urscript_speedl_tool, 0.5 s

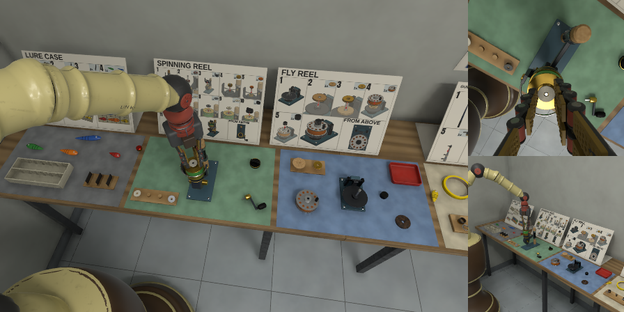R -145 724 458, 0 100 0, 90 0 44, 23. Base. Camera 932, -2 84 55, 100 2 0

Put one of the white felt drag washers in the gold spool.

speedl(in_tool([-0.001, 0.001, 0.004, 0.00, 0.00, 0.00]), a=5)
rq_move(181)
set_base([0.000, 0.000, 0.000])
